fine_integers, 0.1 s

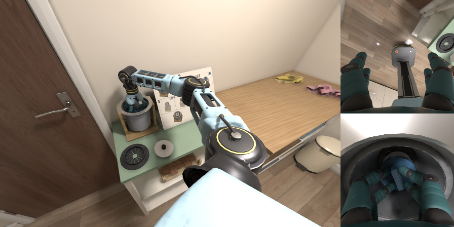R 549 -395 112, 0 0 -100, 35 94 0, 14, tips 17 -19 130, 19 11 128, -19 21 131, -19 -12 128. L 462 115 331, 0 0 -100, 0 -100 0, 112, tips 19 66 131, 19 -66 131, -19 -66 131, -19 66 131. Base. Head -56 41. Camera 102 -70 567, 42 -62 -66, -82 -57 0
54903,-39500,11238,5506,30920,-15,1400,1653,-1946,13015,1857,1075,12834,-1857,2104,13059,-1857,-1167,12843,46193,11484,33130,-31401,-7,24,11170,1857,6611,13104,1857,-6608,13104,-1857,-6608,13104,-1857,6615,13101,0,0,0,-9692,7242

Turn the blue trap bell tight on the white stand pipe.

54889,-39567,12436,5516,30915,-17,1407,1654,-1918,13016,1857,1089,12829,-1857,2109,13052,-1857,-1134,12817,46198,11485,33119,-31411,-8,10,11170,1857,6611,13104,1857,-6608,13104,-1857,-6608,13104,-1857,6615,13101,-7,1,1,-9692,7242
